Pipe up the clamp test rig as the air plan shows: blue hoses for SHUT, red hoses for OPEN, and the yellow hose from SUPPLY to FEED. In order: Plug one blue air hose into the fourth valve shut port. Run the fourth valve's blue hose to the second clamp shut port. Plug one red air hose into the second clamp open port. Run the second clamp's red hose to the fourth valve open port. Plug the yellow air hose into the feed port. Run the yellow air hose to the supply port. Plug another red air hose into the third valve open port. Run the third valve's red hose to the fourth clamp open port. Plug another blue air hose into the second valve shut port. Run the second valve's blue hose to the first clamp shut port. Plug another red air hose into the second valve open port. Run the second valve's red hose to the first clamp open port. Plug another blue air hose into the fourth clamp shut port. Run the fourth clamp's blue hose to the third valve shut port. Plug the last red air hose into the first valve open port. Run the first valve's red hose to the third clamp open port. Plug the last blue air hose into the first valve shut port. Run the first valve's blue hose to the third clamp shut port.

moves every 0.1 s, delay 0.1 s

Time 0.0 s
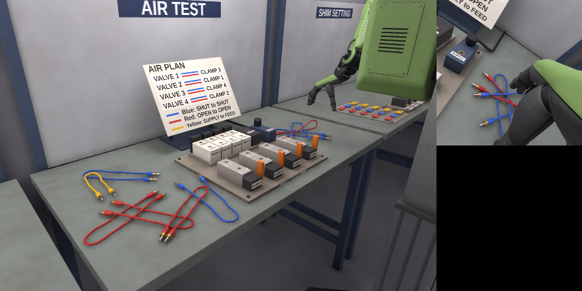C523 R608582551500600500437500578096t515488623i521606624m504606625r487607622e653469551

hold
Rm500498500
Ri498500500m500481499r500489501
Ri496500500m500456485r500458494
Ri495500500m502445462r502437467
Rm502459456r503449447
Ri498500500m502482469r502477457
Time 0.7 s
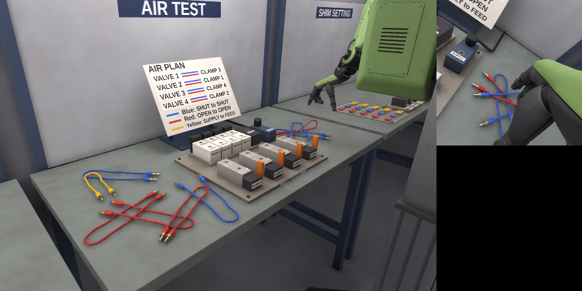C523 R608582551500600500437500578076t515488623i517605624m505553599r488550603e653469551

Rr501496479
Rm500499494r500499493
Rm500500495r500500495
B499500504
Rr500501498 B498500513
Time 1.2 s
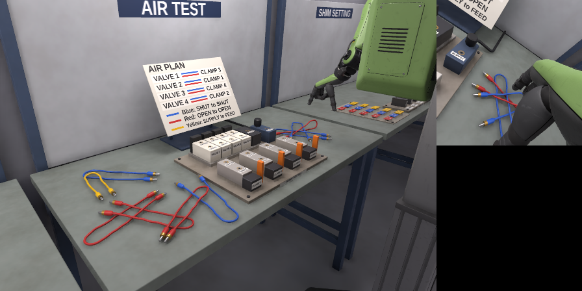C523 R608582551500600500437500578072t515488623i516605624m506544575r490539567e654469551

B496500526
B494500539
R498500499 B492500550
B491499559
B489499567
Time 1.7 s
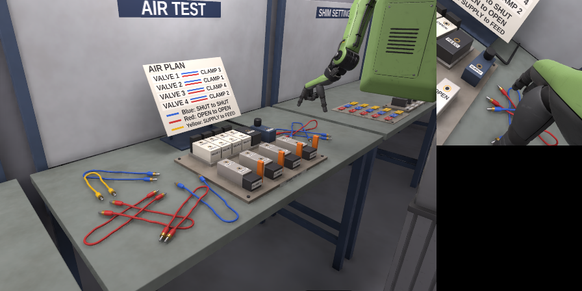C523 R594582546500600500427500569072t515488623i515605624m506544574r490540566e641469551

B488499572
R500499500 B488499575
B488499575
B488499573
B489499569
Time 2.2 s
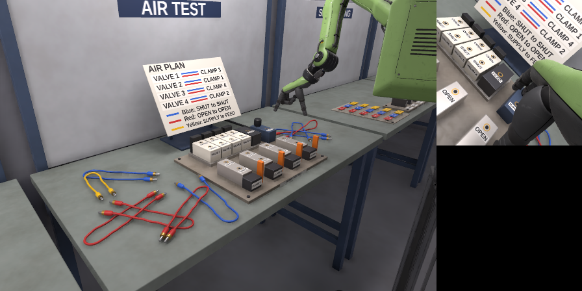C523 R569582529500600500411500546072t515488623i515605624m506544574r490540566e613469547

B490499563
B491499555
B493499545
R501500500 B495500533
B497500521
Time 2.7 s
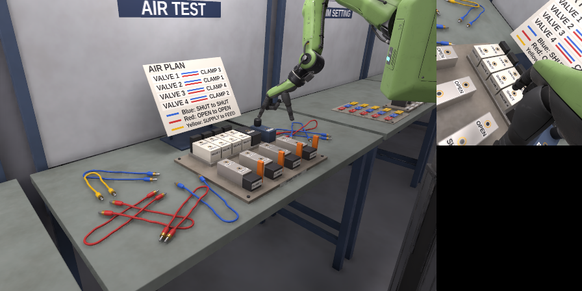C523 R553582511500600500403500526072t515488623i516605624m506544574r490540566e591469538

hold
R501500501
hold
hold
hold
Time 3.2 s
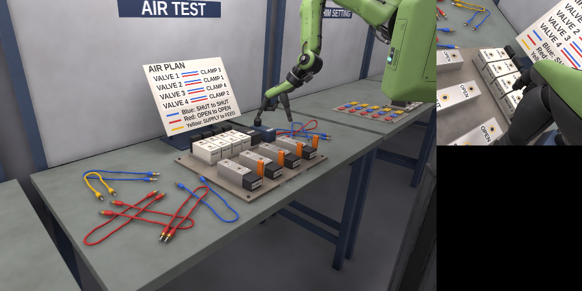C523 R552582510500600500403500524072t515488623i515605624m506544574r490540566e588469537

hold
R499501502499500500500t500508501i500492501
R498503505t500512501i500489501
R497504508498501499500t500512501i500487501
R496505509497501499500t500513500i500487500
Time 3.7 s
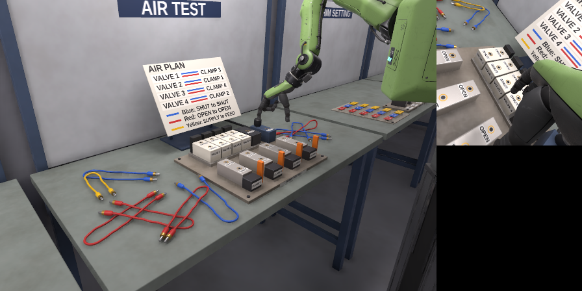C523 R551583511500600499403501524058t515497624i516596625m506544574r490540566e589470538

R495506512497501499500t500513500i500486500
R496506514496501499500t500513500i500487500
R496507517495501499500t500512500i500487500
R496507520494501499500t500511500i500488500
R497508523494501500500t500509500i500488500
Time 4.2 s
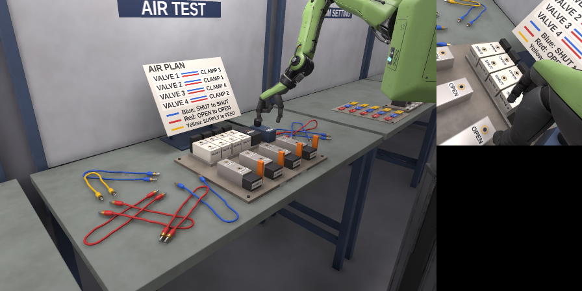C523 R549586518502600491403504526029t515516624i516575625m506544574r490540566e596474543

R498508525494501500500t500509500i500496500
R500508525493501500500t500508500i499496500
R502508526493501500500t501508498i501490498m500500499r500500499
R504507527493500501500t500501500i500498500m500500501r500500501
R506506526493500501500t500508498i501492498m500500499r500500499
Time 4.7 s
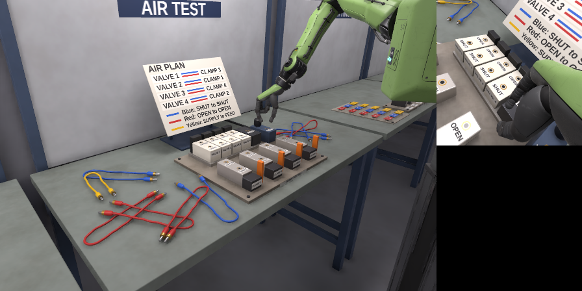C523 R549591532502597478404508526009t516529624i516563625m506543573r490540565e609481550

R508506526493501501500t501519494i502483494m500500497r500500497
R510506526494501501500t500502500i500498500m500501500r500500499
R513506526493501502500t499492502i498509502m500500502r500500501
R516506525493500502500m500500502
R519507524493500503500
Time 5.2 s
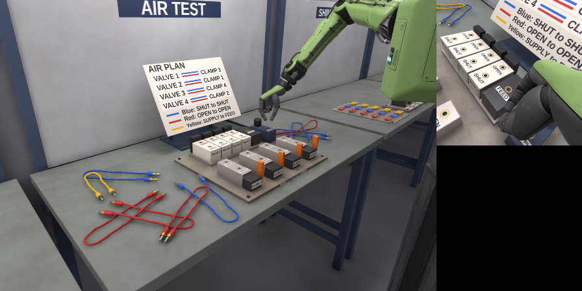C523 R554594546499593464404509526006t515531623i516561624m506544574r490540565e623491554

R521507522494501503500
R522506521494501503500
R523505519494500503500
R523506517494500503500
R523506515494500503500
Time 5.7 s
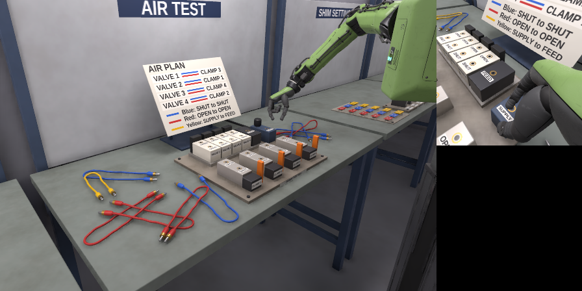C523 R566597557493588453404506526012t515527624i515565625m506544574r490540566e636500554

R523505512495500503500
R521504509496501503500
R519504507496501502500
R518503506497500502500
R516503505497500502500
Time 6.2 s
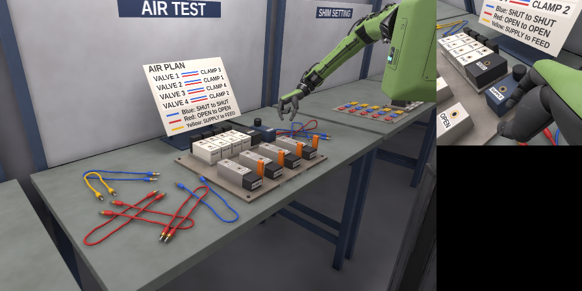C523 R577599563488583446404503526012t515527624i515565625m506544574r490540566e645508553

R513503504497500502500
R511502503498500502500
R509501503499500501500
R505500501
hold
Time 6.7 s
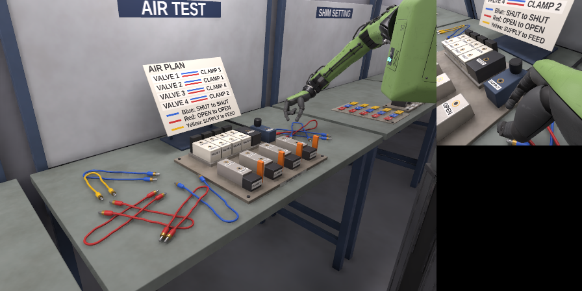C523 R583601565485581443403501526012t515527624i515565625m506544574r490540566e649512552

R500500499
hold
hold
R500504499e501505500
R500513499e501513500
R500521500e501520500
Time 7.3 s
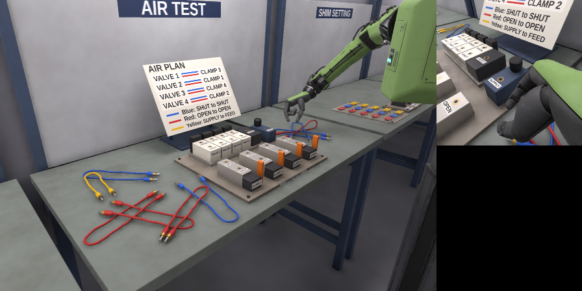C523 R584602564485581443403501526012t515527624i515565625m506544574r490540566e650513552

R499524501e501523500
R499523501e501523500
R499518500e500520500
R500510500
hold
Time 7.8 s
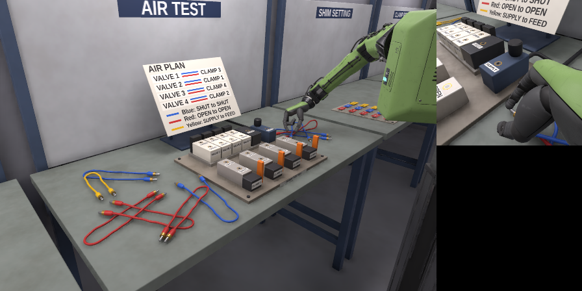C523 R583614565485581443404501526012t515527624i515565625m506544574r490540566e650525552

hold
hold
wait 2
R500500498499500500500
R500500496499499500500
R500500496499499500500
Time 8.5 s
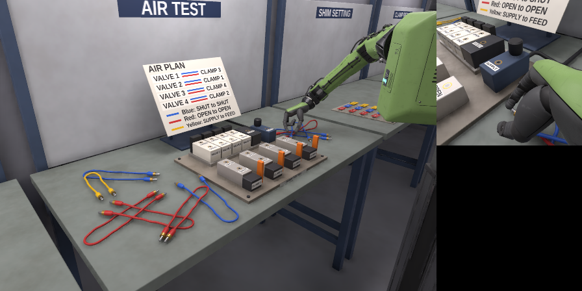C523 R584614564485580442403501526012t515527624i515565625m506544574r490540566e650525552

hold
hold
hold
R500502500e500504500
R500509500e500510500
R500517500e500518500
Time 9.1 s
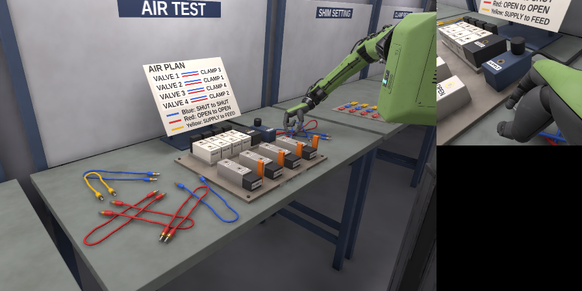C523 R584615563486580442403501525012t515527624i515565625m506544574r490540566e650526552

R499521500e501522500
R499520500e500521500
R499514500e500515500
hold
hold
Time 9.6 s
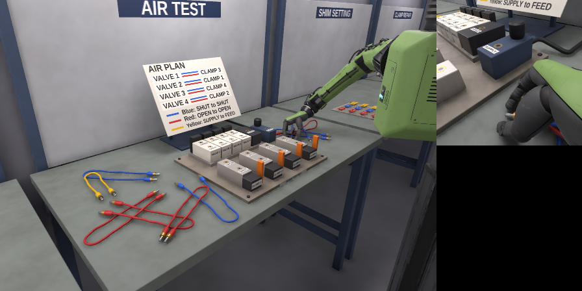C523 R583624563486580441403501525012t516527624i515564625m506544574r490540566e650535552

Ri500501501
Rt500501500
hold
Ri500502500
hold
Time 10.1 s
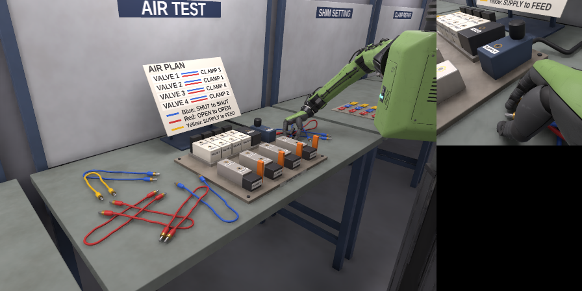C523 R583624563486580442403501525011t515528624i515565625m506544574r490540566e650535552

R501501500i499502500
R501500502t499500500
R502500504501501500500
R502500507
R503500508502501500500t500499500
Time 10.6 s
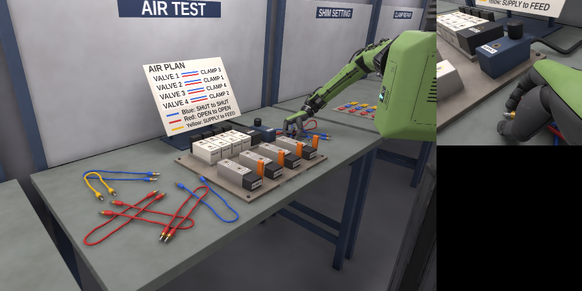C523 R584624565485580442403501526011t515528624i515566625m506544574r490540566e650535552

R502500508502501500500
R502500507502501500500
R502500506501501500500
R502500505501501500500
R502500505501501500500
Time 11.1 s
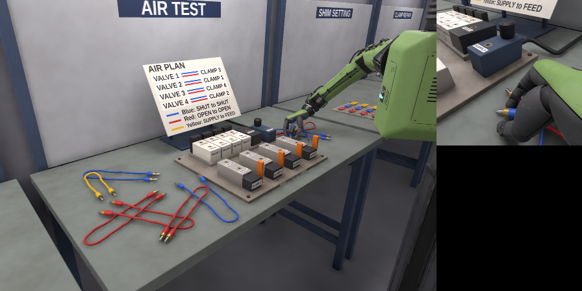C523 R585624569484582445404500528012t515528624i515566625m506544574r490540566e650536552

R501500504
hold
hold
R500500500
hold
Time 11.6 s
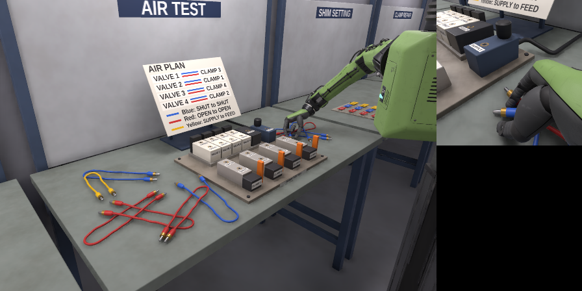C523 R586624570484582446404500528012t515528624i515566625m506544574r490540566e650536551

R500500501
R501500502501500500500
R501500504501501500500
R501500504501501500500
R501500504501501500500
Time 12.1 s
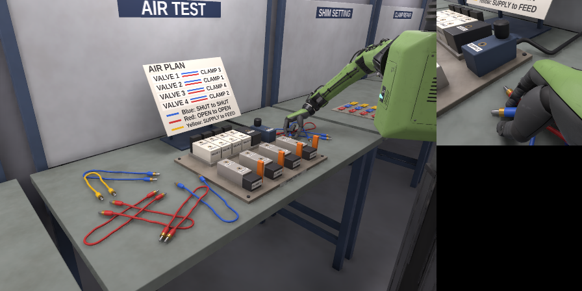C523 R586624571483583447404500529012t515528624i515566625m506544574r490540566e650536551

R501500504i500500501
hold
R500500501
Ri500499499
R500500500
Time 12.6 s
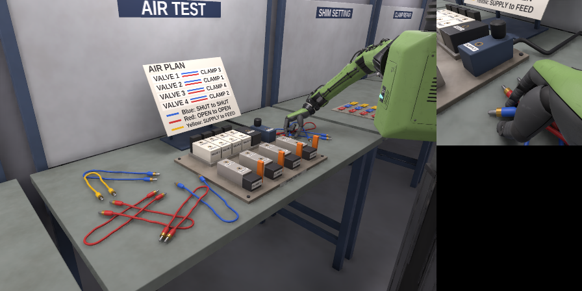C523 R586623573483583447405499530012t515528624i515566626m506543574r490540566e650536551

R500500500500500500500i500500499
hold
hold
hold
Rt500501500
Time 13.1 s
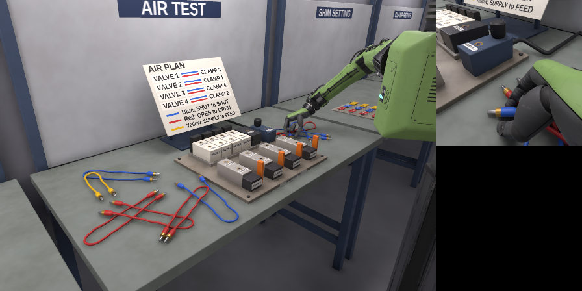C523 R586623573483583448405499530012t515528624i515565625m506544574r490540566e650536551

Rt500504500i500497500
hold
Rt500504500i500496500
Rt500504500i500496500
Ri500496500
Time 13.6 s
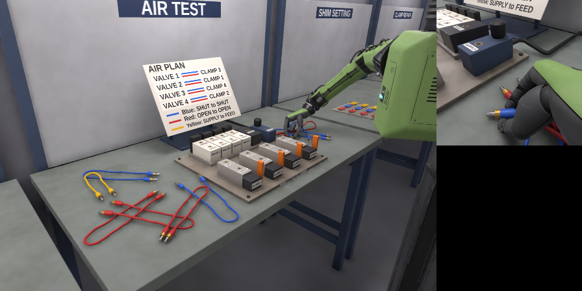C523 R586623573483583448405499530006t515532624i515562625m506543574r490540566e650536551

Rt499503500i500496500
Rt500501499i501498499
Rt501517494i503483493m500500498r500500499
Rt504530486i506471485m500500497r500500497
Rt504532485i506471485m500500497
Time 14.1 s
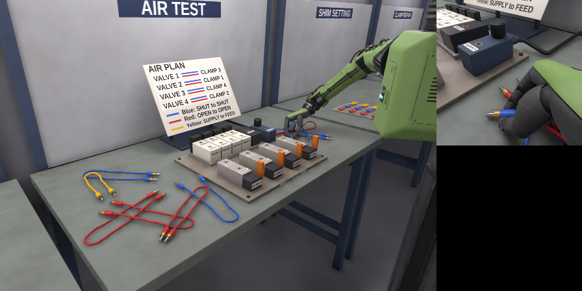C523 R586623573483583447405499530002t515534624i516558624m506544573r490540565e650536551

Rt503523491i504479491m500500497r500500497
Rt501516495i502485495m500500497r500500497
Rm500500497
Ri503485494m500500497r500501497
Rt502516494m500500497r500501497
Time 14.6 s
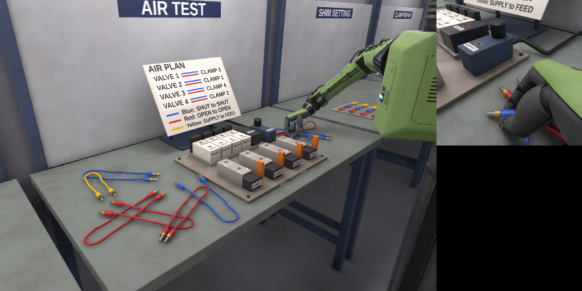C523 R586623573483583447405499530001t515535624i516558625m506544568r490540560e650536551

hold
Rm500500497r500501498
hold
R500497500e500497500
R500489499m500501498r500501499e500489500
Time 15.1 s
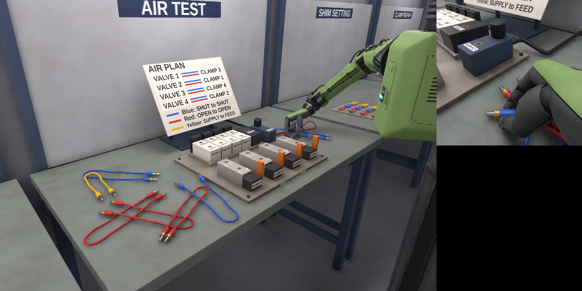C523 R586623573483583447405499530001t516535624i517558625m506544564r490542557e650536551

R500481499e500481500
R500475499e499477500
R500474499e499477500
R500476499e499477500
R500482499e501480500
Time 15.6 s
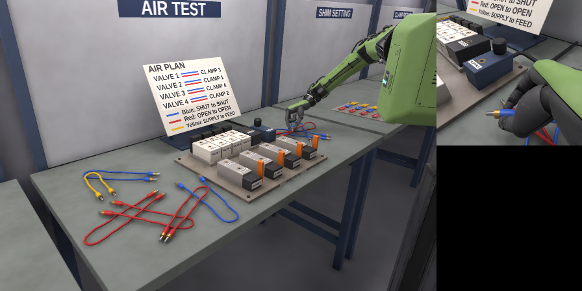C523 R586612573483583447404499530002t516535624i517558625m506545563r490543556e650526551

R501490499
hold
hold
hold
hold
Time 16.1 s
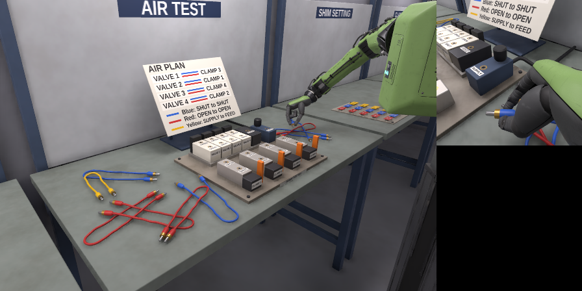C523 R586609573483583447405499530002t516535624i517558625m506545563r490543556e650521551

hold
hold
Rt503517494
hold
hold
R500496500e500496500
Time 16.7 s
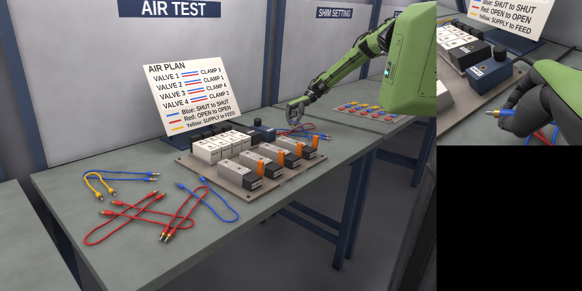C523 R586608573483583447405499530002t517535624i517558625m506545563r490543556e650521551

R500490500e500491500
R500484499e500484500
R500479499e499480500
R500474499e498477501
R500471499e498476501
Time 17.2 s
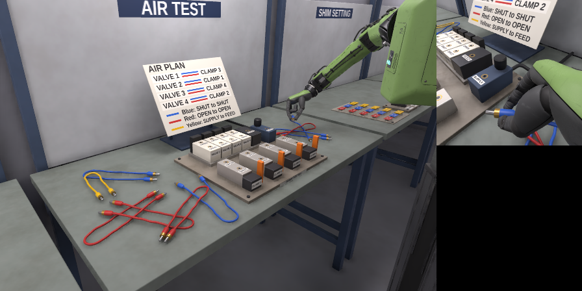C523 R586601573483583447405499530002t517535624i517558625m506545563r490543556e650515551

R500474499e499477500
R500476499e499478500
R501476498e499478500
R501476498e500478500
R501477498e500478500
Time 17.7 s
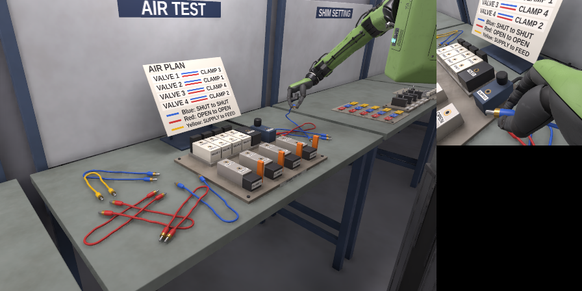C523 R586587573483583446404499529002t517535624i517558625m506545563r490543556e650502552

R501477499e500478500
R501476499e500478500
R500476499e499478500
R500477498e500478500
R500481498e501479500
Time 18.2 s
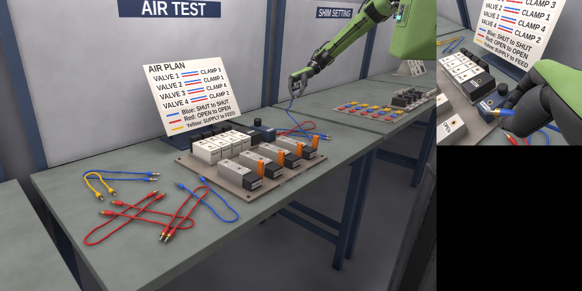C523 R586575573483583447404499529002t517535624i517558625m506545563r490543556e650489552

R501488499e502485499
R501495499
R500499500
hold
hold
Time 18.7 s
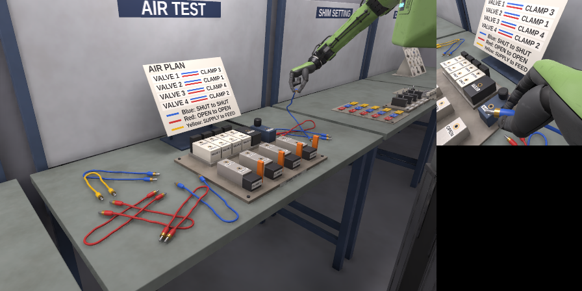C523 R586571573483583447405499530002t517535624i517558625m506545563r490543556e650483551

hold
hold
hold
hold
hold
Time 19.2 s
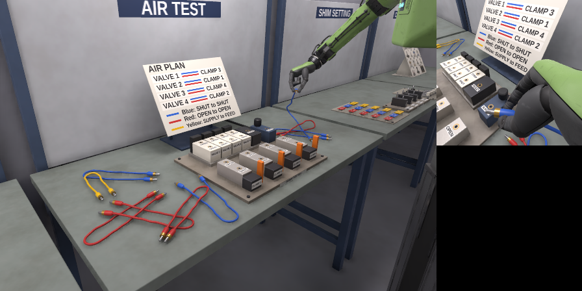C523 R586570573483583447405499530002t517535624i517558625m506545563r490543556e650483551

hold
hold
hold
hold
hold
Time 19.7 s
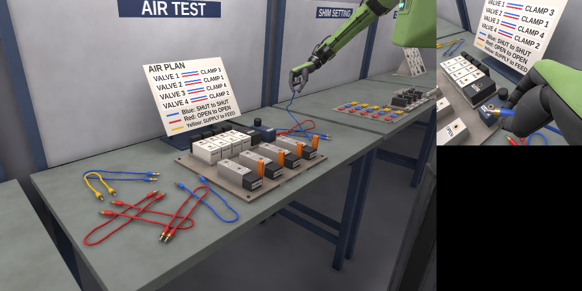C523 R586570573483583447405499530002t517535624i517558625m506545563r490543556e650483551

hold
hold
hold
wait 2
R500497501500500500500
R501494502499499500500
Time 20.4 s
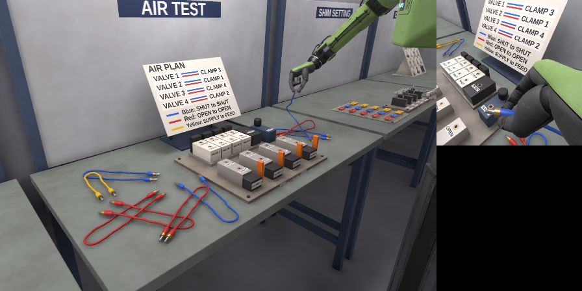C523 R586570573483583447405499530002t517535624i517558625m506545563r490543556e650483551

R501491503498498500500
R501489504498498500500
R502486506497498500500
R502483506497497501500
R503480507497497501500
